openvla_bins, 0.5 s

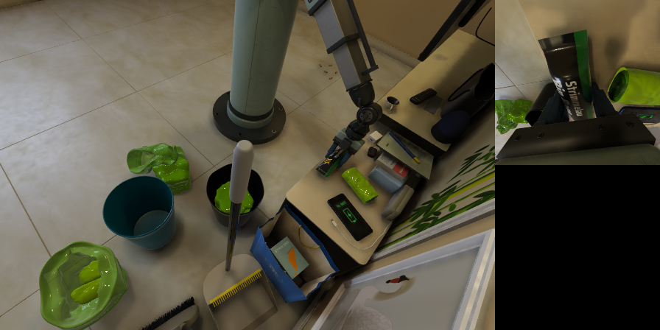R 350 -23 936, -29 69 66, 71 62 -33, 50. Camera 1097, 11 -56 -82

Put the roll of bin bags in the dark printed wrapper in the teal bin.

127 96 78 128 128 128 108
